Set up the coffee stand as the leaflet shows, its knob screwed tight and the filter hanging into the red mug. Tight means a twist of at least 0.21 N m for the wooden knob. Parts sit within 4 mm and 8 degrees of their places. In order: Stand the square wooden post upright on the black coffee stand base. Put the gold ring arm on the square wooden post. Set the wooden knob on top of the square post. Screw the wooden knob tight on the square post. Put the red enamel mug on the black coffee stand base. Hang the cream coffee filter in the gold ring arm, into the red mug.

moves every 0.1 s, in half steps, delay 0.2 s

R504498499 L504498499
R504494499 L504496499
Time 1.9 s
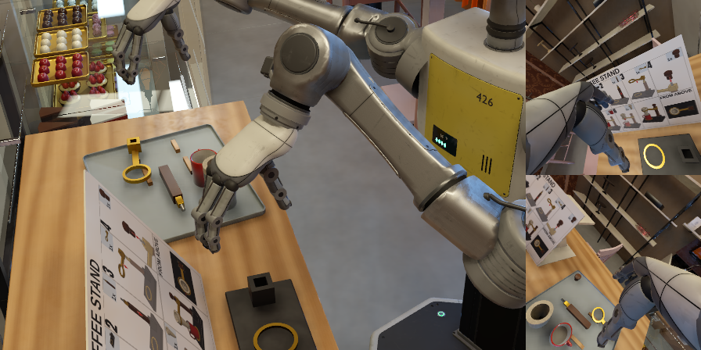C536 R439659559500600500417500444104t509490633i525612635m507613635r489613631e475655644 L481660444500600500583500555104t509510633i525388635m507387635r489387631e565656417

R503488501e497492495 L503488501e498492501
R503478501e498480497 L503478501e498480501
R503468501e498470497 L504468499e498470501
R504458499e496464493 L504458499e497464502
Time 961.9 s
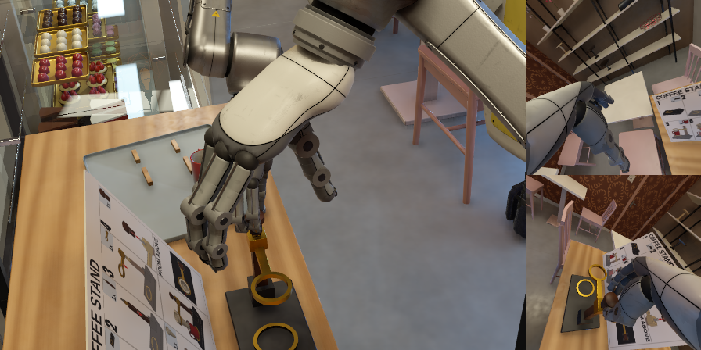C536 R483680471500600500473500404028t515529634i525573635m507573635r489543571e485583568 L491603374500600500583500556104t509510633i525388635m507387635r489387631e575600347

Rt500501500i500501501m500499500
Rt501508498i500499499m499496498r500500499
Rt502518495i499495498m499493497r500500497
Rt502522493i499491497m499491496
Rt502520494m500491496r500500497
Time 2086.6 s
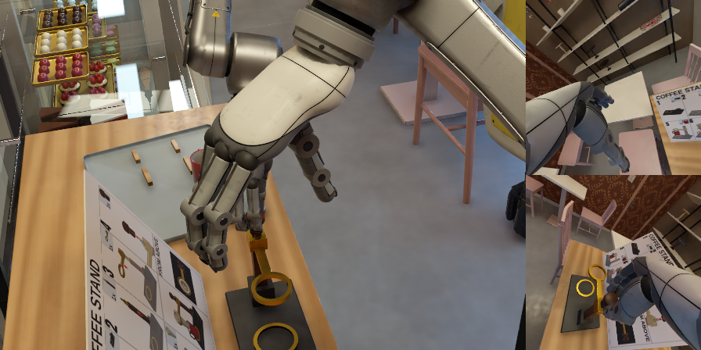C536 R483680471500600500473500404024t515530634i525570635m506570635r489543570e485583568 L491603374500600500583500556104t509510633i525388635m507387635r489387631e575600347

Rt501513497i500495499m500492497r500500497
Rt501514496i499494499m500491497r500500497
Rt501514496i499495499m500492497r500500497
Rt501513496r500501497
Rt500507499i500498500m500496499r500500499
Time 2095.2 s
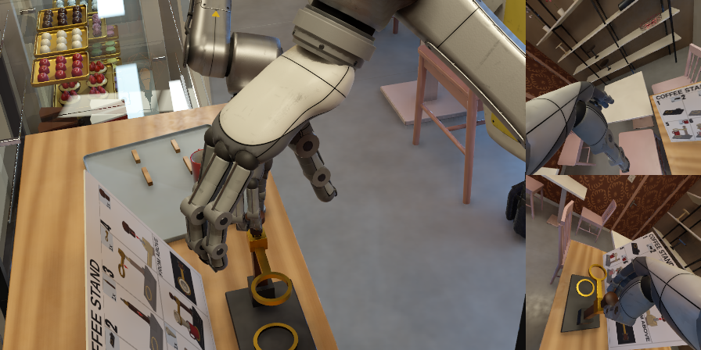C536 R483680471500600500473500404022t515531633i525569635m506569635r489544568e485583568 L491603375500600500583500556104t509510633i525388635m507387635r489387631e575600347

Rt499494501i500507501m500507500r500500503
Rt499493501i500507501m500507501
Ri500503500
Rt500498500m500501500
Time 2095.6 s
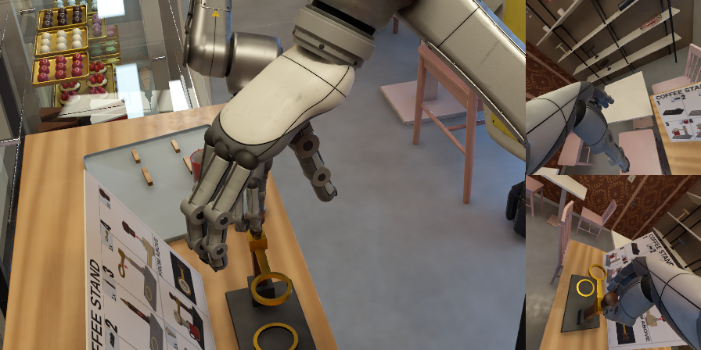C536 R483680471500600500473500404034t515526634i525576636m506576635r489544571e485583568 L491603375500600500583500556104t509510633i525388635m507387635r489387631e575600347

hold
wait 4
Rt501504500i500497500m500497500
Rt501506500i500495500m500495500
hold
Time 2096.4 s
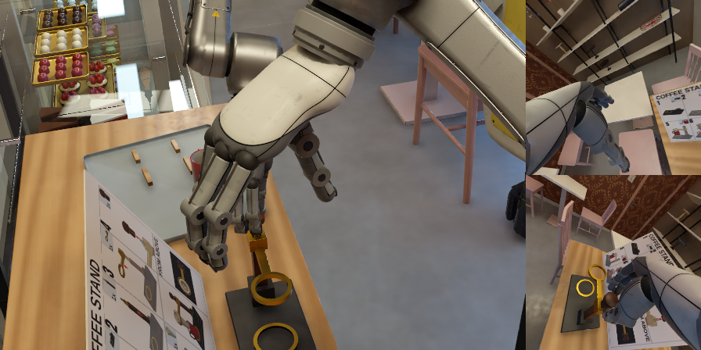C536 R483680471500600500473500404035t514525634i525576635m506576635r489544571e485583568 L491603374500600500583500556104t509510633i525388635m507387635r489387631e575600347

Rt501505500i500495500m500495500
Rt500502500i500499500m500499500
Rt501509498i500497499m500497499r500500498
Rt501518495i499493498m500493497r500500497
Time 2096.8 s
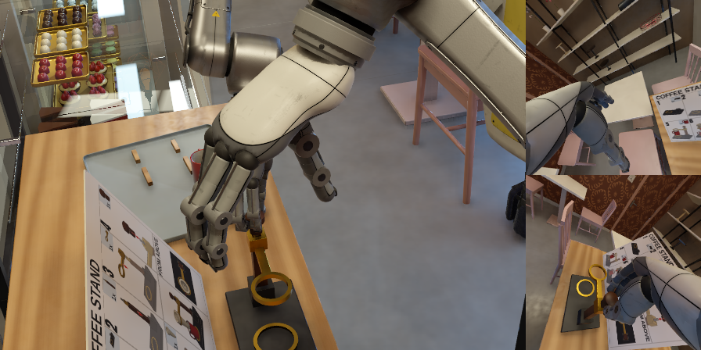C536 R483680471500600500473500404026t515530635i525571635m506571635r489544571e485583568 L491603375500600500583500556104t509510633i525388635m507387635r489387631e575600347

Rt502522492i499491497m500491496r500500497
Rt502520493r500500497
Rt502521493i499489497m500490496r500500497
Rt502521493r500500497
Rt502522493m499490496r500500497
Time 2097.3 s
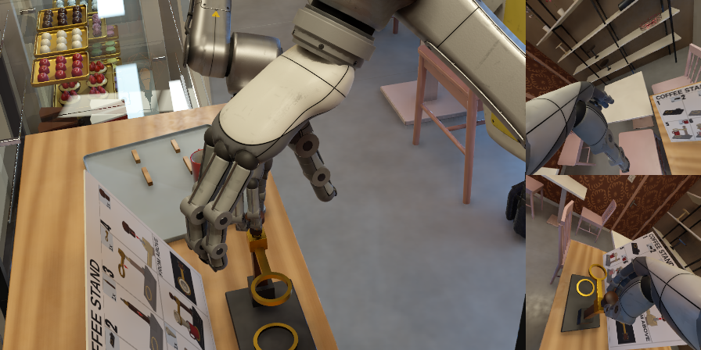C536 R483680471500600500473500404022t516532634i526570635m507570634r489544567e485583568 L491603375500600500583500556104t509510633i525388635m507387635r489387631e575600347

Rt502522493r500501497
Rt501511497i499495498m500495498r500500499
Rt500500499i500501500m501500500r500500502
Rt500499500m501501500
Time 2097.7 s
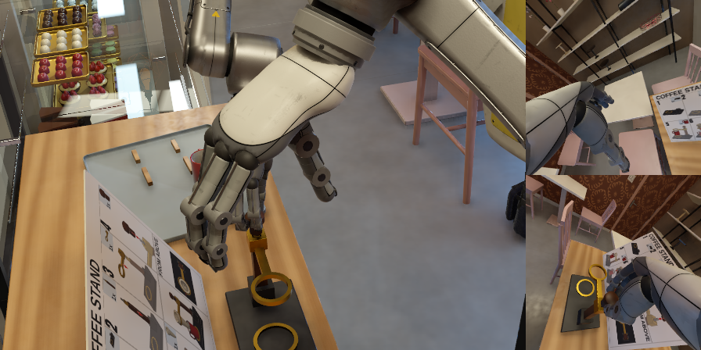C536 R483680471500600500473500404022t516532634i526569635m506570634r489544563e485583568 L491603375500600500583500556104t509510633i525388635m507387635r489387631e575600347

Ri500501500m500501500
Rt500501500i500501500m500501500
Rt500500499i500502500m500502500
Rt500497500i500504500m500505500
Rm500504500
Rm500502500
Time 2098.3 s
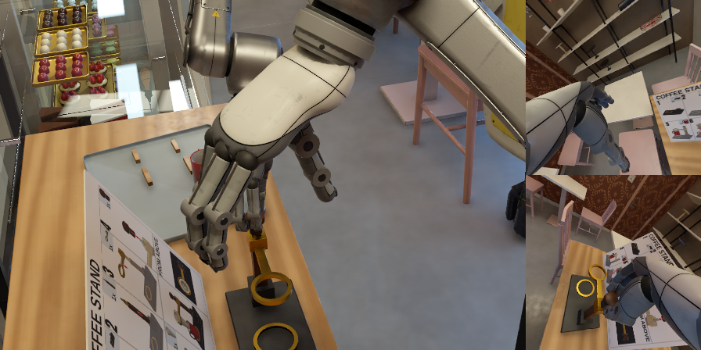C536 R483680471500600500473500404027t515529634i526571635m507572635r489544566e485583568 L491603374500600500583500556104t509510633i525388635m507387635r489387631e575600347

Rt500498500i500502500m500501500r500500502
Rr500499504
hold
Rr500500503
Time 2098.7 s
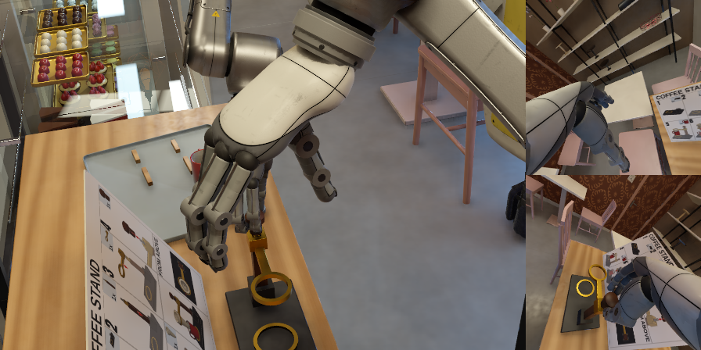C536 R483680471500600500473500404034t515526634i526575635m507576635r489544567e485583568 L491603374500600500583500556104t509510633i525388635m507387635r489387631e575600347

Rm500501501
Rt500503501i500498501m500498501
Rt501504501i500497501m500496501r500500501
Ri500496500m500495500
Rt501505500i500494500m500494500
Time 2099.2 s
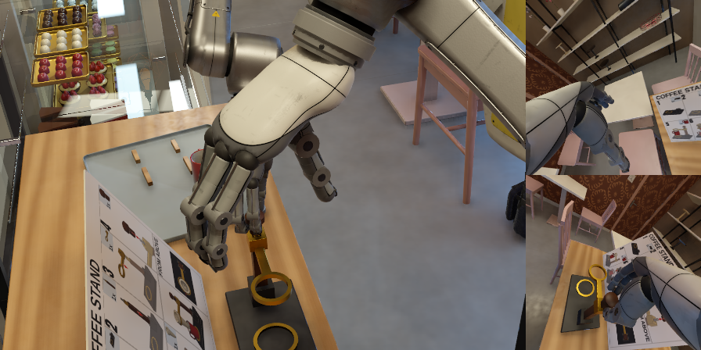C536 R483680471500600500473500404031t515527634i526575636m507575636r489544571e485583568 L491603374500600500583500556104t509510633i525388635m507387635r489387631e575600347

Rt501506498i499496499m500497498
Rt501514496i499494498m500494497r500500497
Rt502522493i498491497m499491496
Rt502522493r500500497
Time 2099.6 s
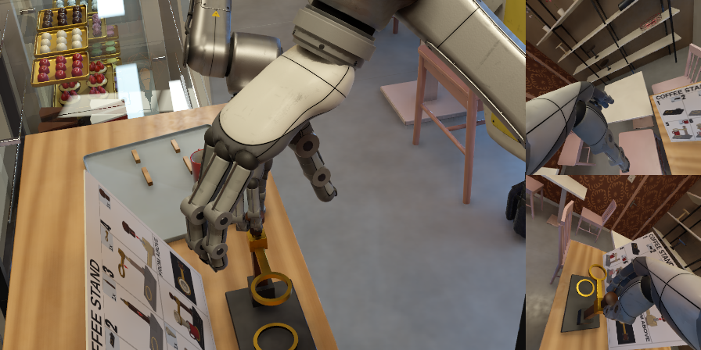C536 R483680471500600500473500404024t515531634i525570635m507571635r489543571e485583568 L491603375500600500583500556104t509510633i525388635m507387635r489387631e575600347

Rt502522493i499490497m499491496r500500497
Rt501515496i499493498m500493498r500500497
Rt500514496r500500497
Rt500514496m500494498r500500497
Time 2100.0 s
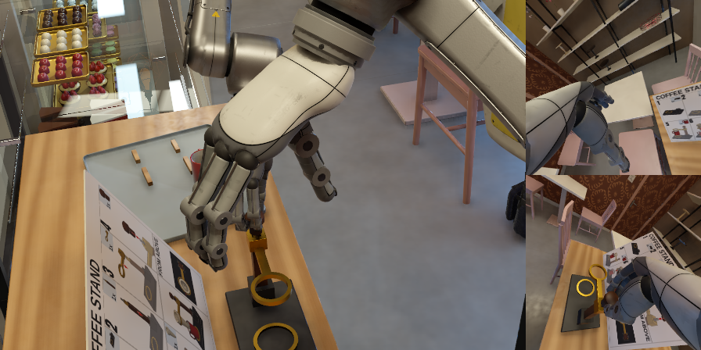C536 R483680471500600500473500404022t516532634i526570635m506570634r489544566e485583568 L491603375500600500583500556104t509510633i525388635m507387635r489387631e575600347

Rt500514496i499494498m500494498r500501497
Rt500507498i500497499m500497499r500500499
Rt500501500i501500500m500499500r500500502
Rt500499500i500501500m500501500
hold
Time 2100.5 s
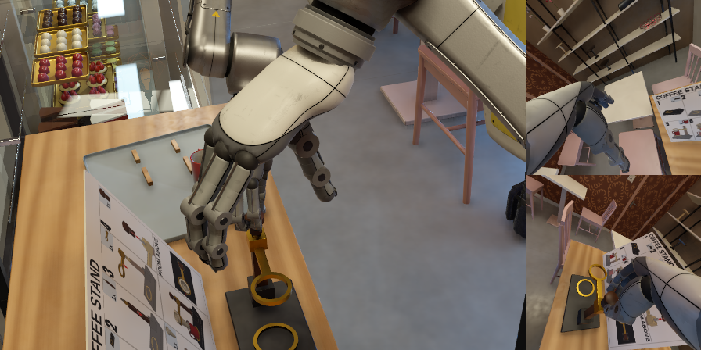C536 R483680471500600500473500404023t515531634i526570635m506570635r489544564e485583568 L491603375500600500583500556104t509510633i525388635m507387635r489387631e575600347

Rt500500499i499501500m500501500
Rt500500499i500502500m500502500
Rt499496500i500505500m500505500
Ri500503500m500504500
Ri500502500
Ri500501500r500500503
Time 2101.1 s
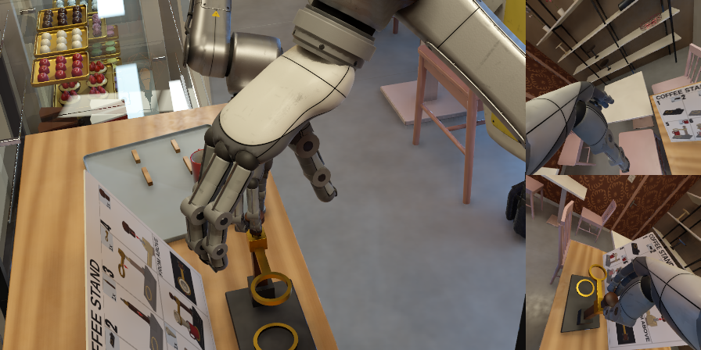C536 R483680471500600500473500404031t515527634i526574635m506574635r489544566e485583568 L491603374500600500583500556104t509510633i525388635m507387635r489387631e575600347

Rm500501500r500500504
Ri500501500r500500504
Rr500500503
Ri500501500m501500500
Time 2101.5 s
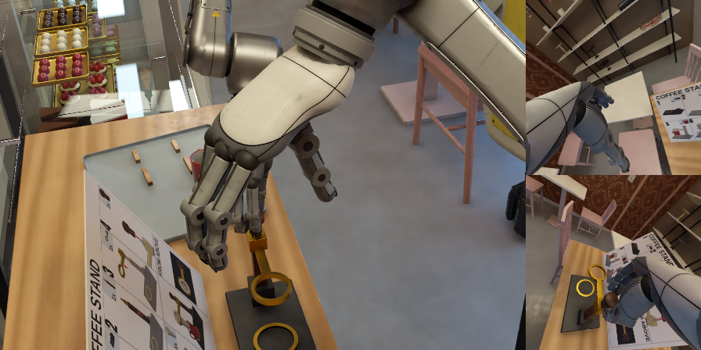C536 R483680471500600500473500404035t514525634i526575635m506576635r489544569e485583568 L491603374500600500583500556104t509510633i525388635m507387635r489387631e575600347

Rt501503500i500498500m501497500
Rt501505500i500497500m500495500
hold
Rt501504500i500497500m500495500
Rt500499500i500497500
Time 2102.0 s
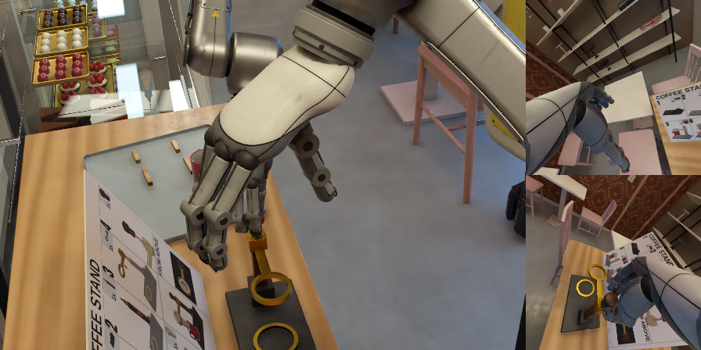C536 R483680471500600500473500404030t515528634i526574635m507574635r489544571e485583568 L491603374500600500583500556104t509510633i525388635m507387635r489387631e575600347

Ri500497500m501500500
Rt500501500i500501501m500499500
Rt501509499i500499500m500496499r500500499
Rt501513497i499497499m499494498r500500497
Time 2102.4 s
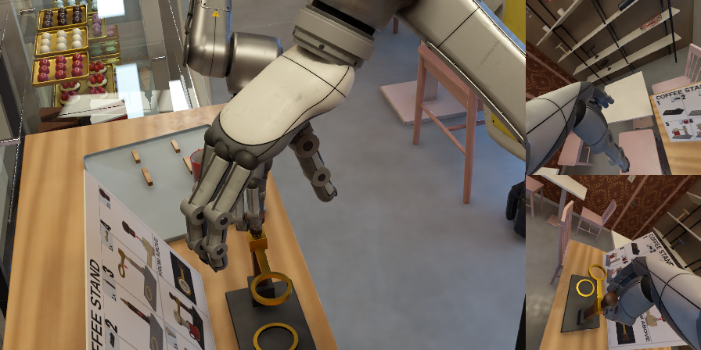C536 R483680471500600500473500404027t515528634i526571635m507571635r489544571e485583568 L491603374500600500583500556104t509510633i525388635m507387635r489387631e575600347

Rt501511497
Rt501512497i499496499m499493498r500500497
Rt500505499i500498500m500496499r500500499
Rt500499500i501500500m501500500r500500502
Ri500501500m501501500
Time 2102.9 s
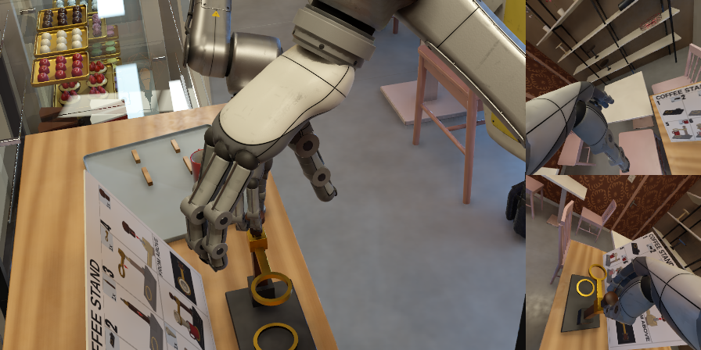C536 R483680471500600500473500404024t515531634i525570635m506570635r489544567e485583568 L491603375500600500583500556104t509510633i525388635m507387635r489387631e575600347

Rt500499500i500502500m500502500
Rm500502500
Rt500499500i500502500m500502500
Rt499496500i500504500m500504500
Rt499495500i500503500
Rt500497500m500504500
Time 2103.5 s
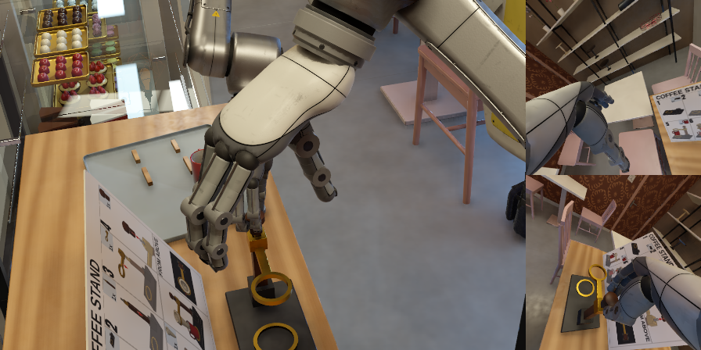C536 R483680471500600500473500404030t515528634i525573635m507573636r489544570e485583568 L491603374500600500583500556104t509510633i525388635m507387635r489387631e575600347

Ri500501500m500502500r500500501
Ri500501500
hold
Rr500500501
hold
Rt501504500i500497500m500496500
Rt501505500i500496500m500494500
Rt501505500i500496500
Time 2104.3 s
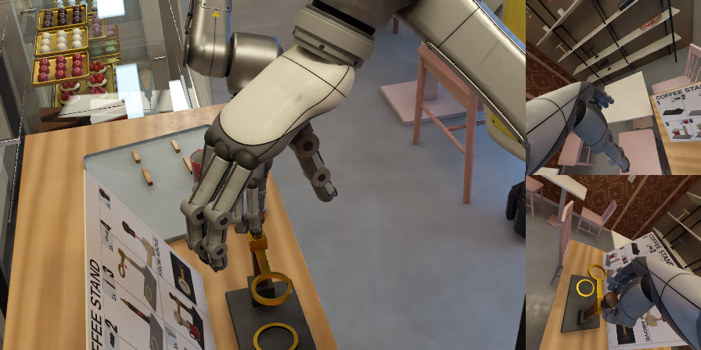C536 R483680471500600500473500404036t514525634i525576635m507577636r489544571e485583568 L491603374500600500583500556104t509510633i525388635m507387635r489387631e575600347

Rt501504500i500496500m500495500
Rt500500499i500501500m500499500
Rt501508498i500497499m500496498r500500499
Rt501516495i499494498m499492496r500500497
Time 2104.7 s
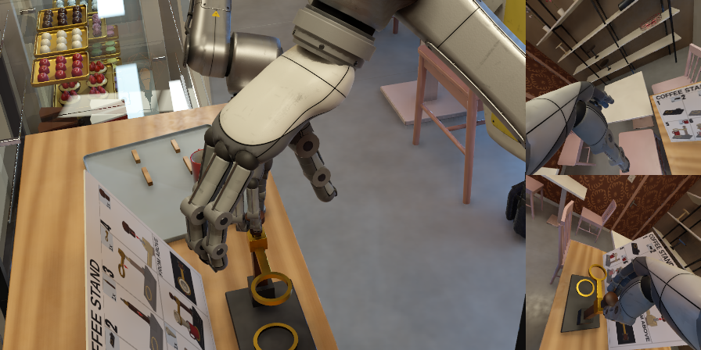C536 R483680471500600500473500404026t515529634i525571635m507571636r489544571e485583568 L491603375500600500583500556104t509510633i525388635m507387635r489387631e575600347

Rt502520495i499491498m499490496
Rt501519494r500500497
Rt501514497i499495499m500493498r500500497
Rt501514496r500500497
Rt500514496i499494498r500500497
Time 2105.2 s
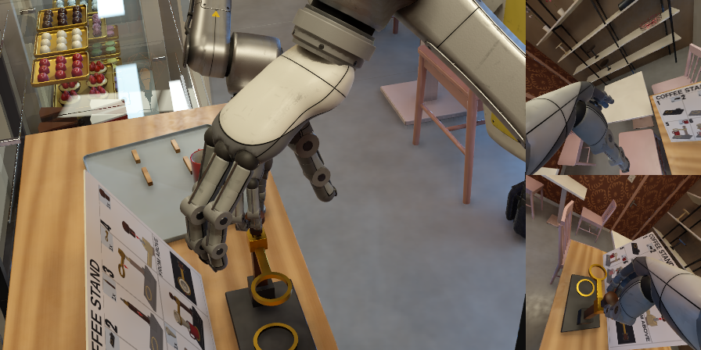C536 R483680471500600500473500404022t516532633i525570635m506569635r489544568e485583568 L491603375500600500583500556104t509510633i525388635m507387635r489387631e575600347

Rt500514496r500501497
Rt500507498i500497499m500496498r500500499
Rt500501500i500500501m499500500r500500502
Rt500499500i500501500m500501500
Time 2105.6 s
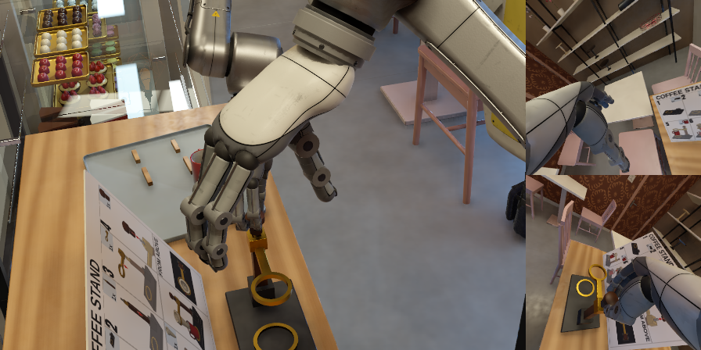C536 R483680471500600500473500404023t515531634i525570635m506570635r489544564e485583568 L491603375500600500583500556104t509510633i525388635m507387635r489387631e575600347

Ri500501500m500501500
Rt500499500i500501500m501501500
Ri500502500m500502500
Rt499496500i500504500m500504500
Ri500503500
Rm500503500
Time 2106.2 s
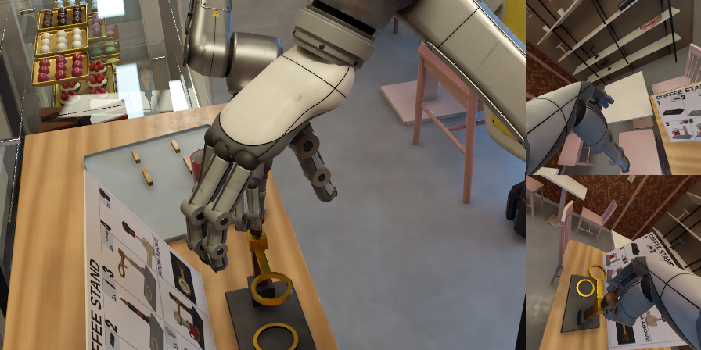C536 R483680471500600500473500404027t515529634i525572635m507572635r489544566e485583568 L491603374500600500583500556104t509510633i525388635m507387635r489387631e575600347

Ri500501500m500502500r500499502
Ri500502500r500499504
hold
Rr500500503
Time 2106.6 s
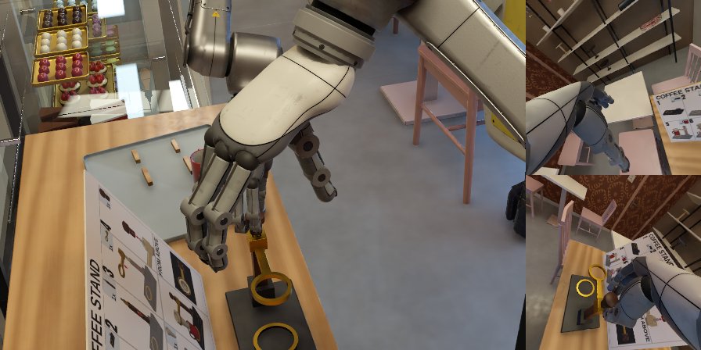C536 R483680471500600500473500404034t514525634i526575635m506576635r489543568e485583568 L491603374500600500583500556104t509510633i525388635m507387635r489387631e575600347

hold
Rt500503500i500497500m500497500
Rt501504500i500496500m500495500
Rt501504500
Rt501504500i500496500m500495500
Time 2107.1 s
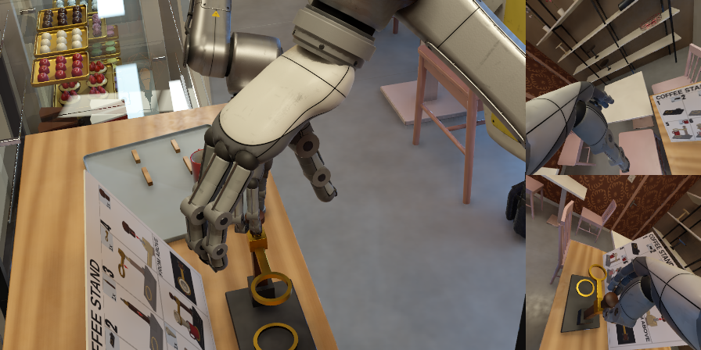C536 R483680471500600500473500404033t515526634i526575635m506575635r489543571e485583568 L491603374500600500583500556104t509510633i525388635m507387635r489387631e575600347

Ri500496500
Ri500499500m500499500
Rt501510497i499497499m500495498r500501498
Rt501518495i499494498m500492496r500500497
Rt502520494i499492498m500491496r500500497
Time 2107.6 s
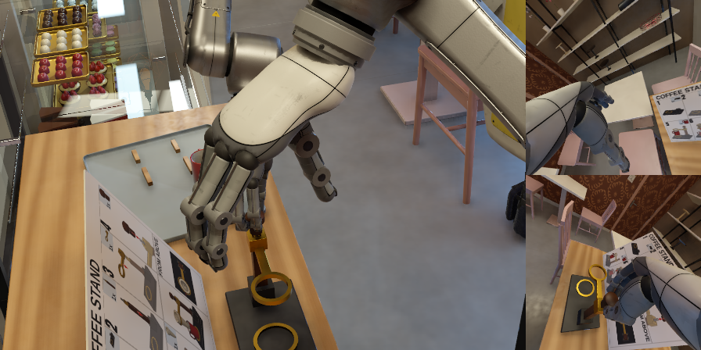C536 R483680471500600500473500404023t515531634i525570635m506570635r489544570e485583568 L491603375500600500583500556104t509510633i525388635m507387635r489387631e575600347

Rt501520494i499491497m500489496r500500497
Rt501519494r500500497
Rt501519494r500500497
Rt501519494i499492498r500500497
Rt501510497i499496499m500495498r500500499
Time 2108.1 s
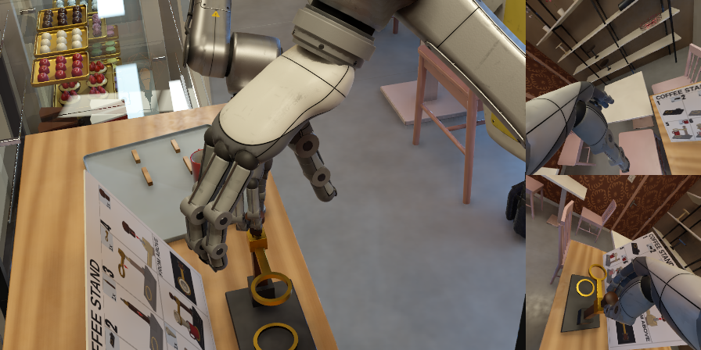C536 R483680471500600500473500404022t515531634i525569634m507569635r489544566e485583568 L491603375500600500583500556104t509510633i525388635m507387635r489387631e575600347

Rt500501500i499500500m499500500r500500502
Rt500499500i500501500m500501500
hold
Rt500500499i500501500m501501500
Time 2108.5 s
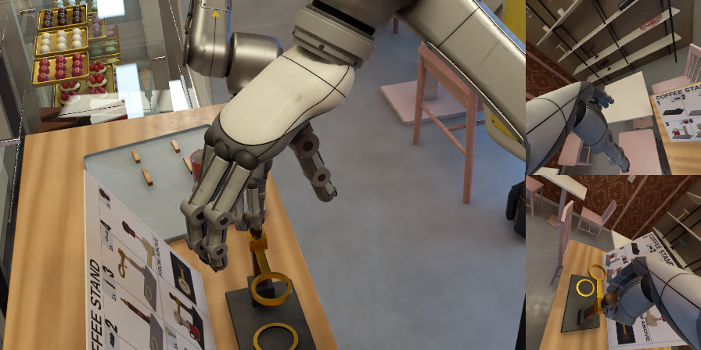C536 R483680471500600500473500404024t515530634i525570635m506570635r489543566e485583568 L491603375500600500583500556104t509510633i525388635m507387635r489387631e575600347

Rt500499500i500501500m500501500
Rt499497500i500504500m500504500
Rt499496500i500503500
Rt500498500m500503500
Rt500499500i500502500m500502500r500500502
Rm500502500r500500503
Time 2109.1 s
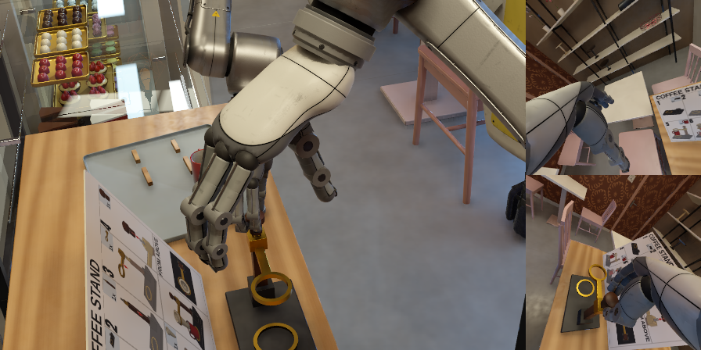C536 R483680471500600500473500404032t515526634i525574635m507574635r489544567e485583568 L491603374500600500583500556104t509510633i525388635m507387635r489387631e575600347

Rt500499500r500500504
Ri500501500
Ri500501501
Rt500503501i500498501m500496500
Ri500496500m500495500
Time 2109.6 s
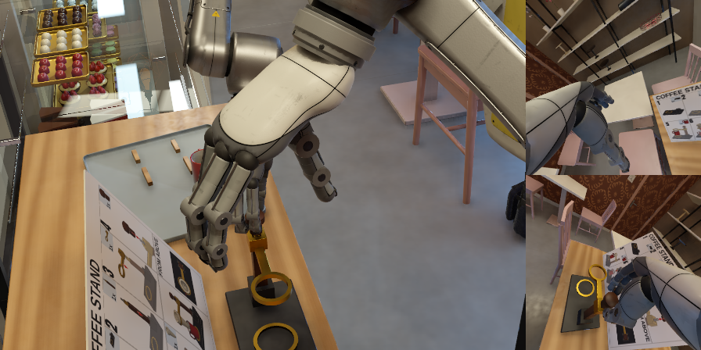C536 R483680471500600500473500404035t514525634i525576635m507577635r489543571e485583568 L491603374500600500583500556104t509510633i525388635m507387635r489387631e575600347

Rt501504500i500494500m500495500
Rt501506500i500494500m500495500
Rt500505499i500498500m500498500
Rt501512497i499496498m500495498r500500498
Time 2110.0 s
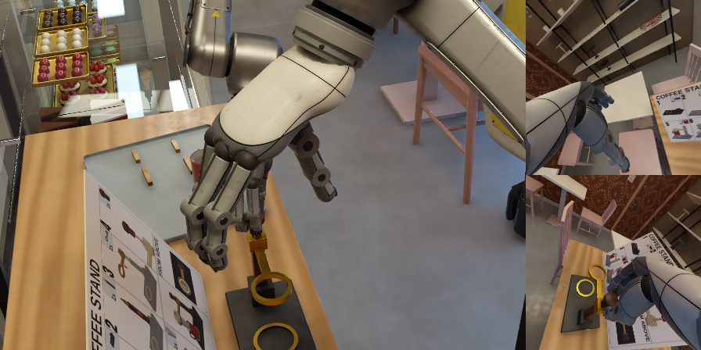C536 R483680471500600500473500404026t515529634i525571636m507571635r489544571e485583568 L491603375500600500583500556104t509510633i525388635m507387635r489387631e575600347

Rt502520494i499492497m500492496r500500497
Rt502520494i499491497m499491496r500500497
Rt501520494r500500497
Rt501519494r500500497
Rt501519494r500500497
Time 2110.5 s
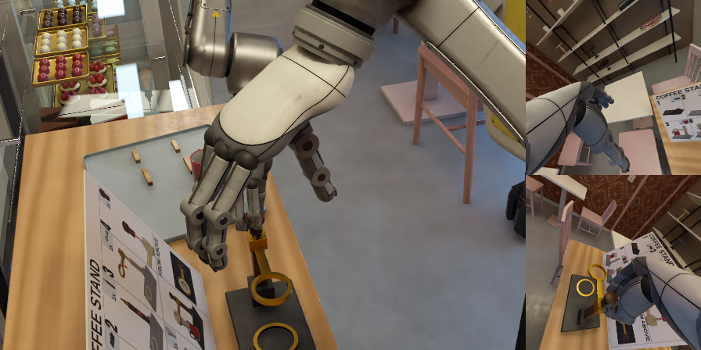C536 R483680471500600500473500404022t515532634i526569635m507570635r489544568e485583568 L491603375500600500583500556104t509510633i525388635m507387635r489387631e575600347

Rt501518494r500500497
Rt501518495r500501497
Rt500509498i499496499m500496499r500500499
Rt500500501i500499500m500499500r500500502
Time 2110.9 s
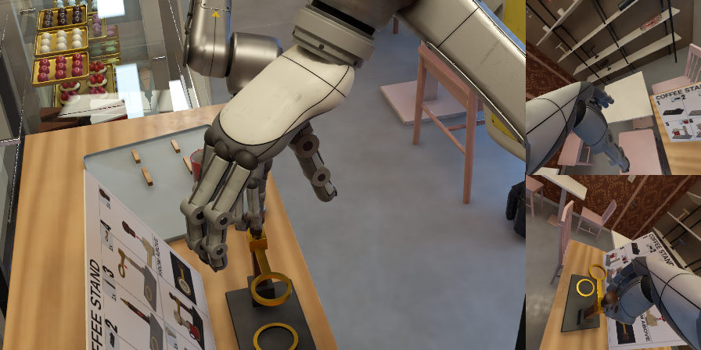C536 R483680471500600500473500404022t516532634i526569635m506570635r489544564e485583568 L491603375500600500583500556104t509510633i525388635m507387635r489387631e575600347

Rt500499500i500501500m500501500
Ri500501500
Rt500500499i500502500m500501500
Rm500502500
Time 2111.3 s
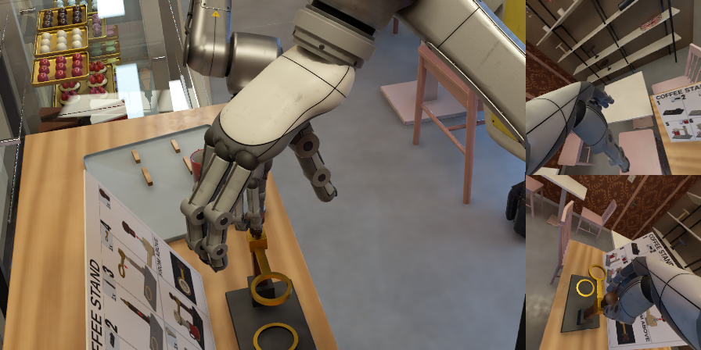C536 R483680471500600500473500404026t515529634i526571635m506571635r489544566e485583568 L491603374500600500583500556104t509510633i525388635m507387635r489387631e575600347

Rt500497500i500504500m500505500
Rt499497500m500504500
hold
Rt500498500m500501500r500500502
Ri500501500r500500504
Rm501501500r500500504
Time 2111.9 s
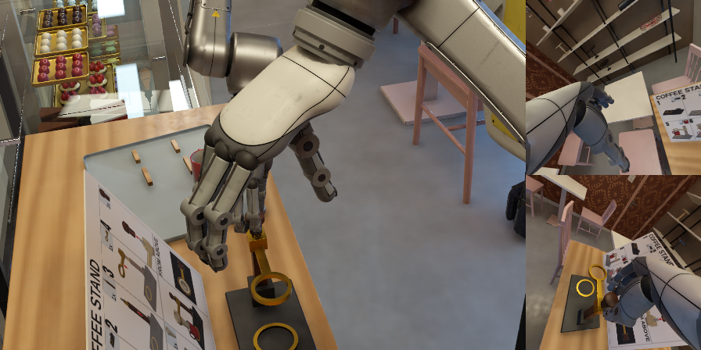C536 R483680471500600500473500404033t515526634i526575635m506575635r489544566e485583568 L491603374500600500583500556104t509510633i525388635m507387635r489387631e575600347

Rt500499500i500501500r500500503
Ri500501500r500500502
Rt501503500i500497500m500497500
Rt501505500i500496500m500495500
hold
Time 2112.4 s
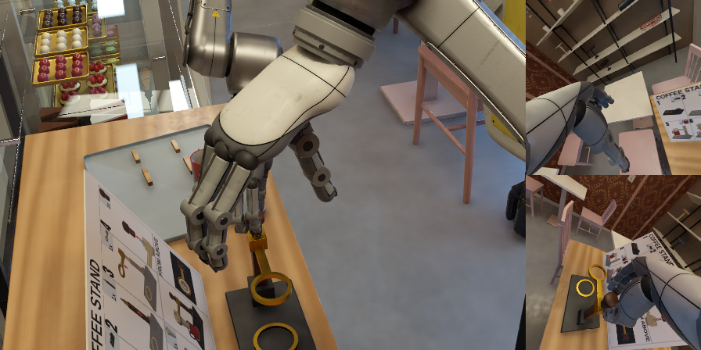C536 R483680471500600500473500404035t514525634i526576635m507576635r489544571e485583568 L491603374500600500583500556104t509510633i525388635m507387635r489387631e575600347

Rt501504500i500496500m500495500
Rt500499500i500499500m500499500
Rt500508498i499498499m500497498r500500499
Rt501515496i499495498m500494497r500500497
Rt501510498i499497500m500496499
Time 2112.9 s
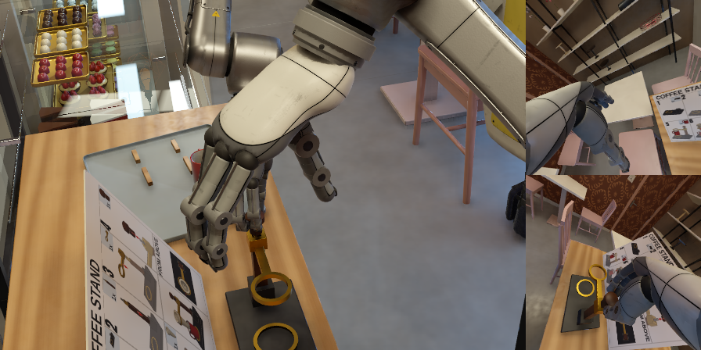C536 R483680471500600500473500404026t515529634i525571635m507571635r489544571e485583568 L491603375500600500583500556104t509510633i525388635m507387635r489387631e575600347

Rt500511498i500496500m500496499r500500497
Rt501512497i499495499m499494498r500500497
Rt501514496i499494498r500500497
Rt501515496i499492498m500491498r500500497
Rt501515496m500492498r500501497
